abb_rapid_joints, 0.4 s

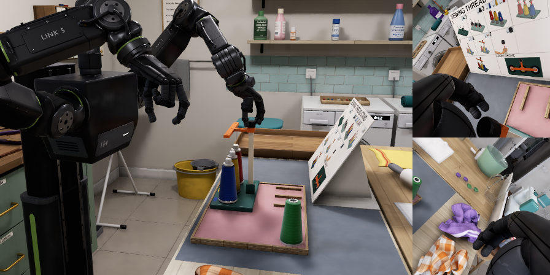R joints 163 72 -129 116 97 -81 34, 438 -324 346, 1 -8 -100, 100 9 0, 34, tips 13 16 104, 20 63 106, 5 63 105, -8 34 55, -18 33 50. L joints 145 12 -138 103 111 -81 127, 496 140 247, -1 0 -100, -43 -90 0, 36, tips 13 -15 104, 20 -64 105, 5 -63 105, -8 -33 56, -18 -33 50. Torso joints 706. Base. Camera 766 -1007 500, -33 91 -25, 94 34 0
T_ROB_R: MoveAbsJ [162.7,71.7,-129.2,116.2,96.8,-81.0,33.6], vmax, fine, tool0;
T_ROB_R: g_MoveTo 33.8;
T_ROB_R: Set_thumb [12.8,16.2,104.5];
T_ROB_R: Set_index [20.3,62.6,105.8];
T_ROB_R: Set_middle [5.5,62.7,105.4];
T_ROB_R: Set_ring [-8.1,33.6,55.4];
T_ROB_R: Set_little [-18.0,33.0,49.7];
T_ROB_L: MoveAbsJ [145.3,12.4,-138.0,103.2,111.2,-81.0,126.7], vmax, fine, tool0;
T_ROB_L: g_MoveTo 35.7;
T_ROB_L: Set_thumb [12.6,-15.4,104.4];
T_ROB_L: Set_index [20.3,-63.9,105.1];
T_ROB_L: Set_middle [5.4,-63.4,105.2];
T_ROB_L: Set_ring [-8.5,-33.5,55.8];
T_ROB_L: Set_little [-18.0,-32.9,50.2];
Set_torso [706.5];
Set_base [0.0,0.0,0.0];

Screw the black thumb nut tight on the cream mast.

T_ROB_R: Set_thumb [12.6,15.9,104.3];
T_ROB_R: Set_index [19.6,62.2,105.1];
T_ROB_R: Set_middle [5.6,63.1,105.4];
T_ROB_R: Set_ring [-8.1,33.8,55.2];
T_ROB_R: Set_little [-17.9,33.0,49.7];
T_ROB_L: MoveAbsJ [145.6,13.3,-138.0,104.6,109.7,-80.0,125.4], vmax, fine, tool0;
T_ROB_L: g_MoveTo 3.3;
T_ROB_L: Set_thumb [12.7,-27.9,104.4];
T_ROB_L: Set_index [20.3,-51.3,105.1];
T_ROB_L: Set_middle [5.4,-52.1,105.3];
T_ROB_L: Set_ring [-8.6,-33.6,55.4];
T_ROB_L: Set_little [-17.9,-32.9,50.3];
Set_base [0.0,-0.1,0.0];
